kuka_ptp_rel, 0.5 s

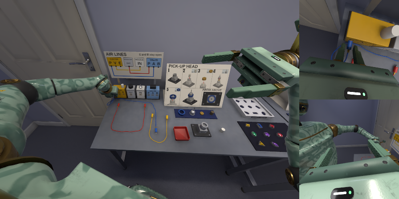R joints 61 21 -22 103 -84 100 -75, 395 -45 452, -43 90 -7, 89 44 11, 110. L joints 77 65 -92 85 -136 57 38, 564 474 59, 43 15 -89, 34 -94 0, 24. Torso joints 314. Base. Camera 151 29 572, 65 25 -71, 36 -93 0

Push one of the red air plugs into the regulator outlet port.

R: PTP_REL {A1 -0.03, A2 0.02, A3 0.04, A4 0.09, A5 0.02, A6 -0.02, A7 0.05}
L: PTP_REL {A1 2.25, A2 7.49, A3 0.35, A4 15.96, A5 -7.19, A6 7.37, A7 5.64}
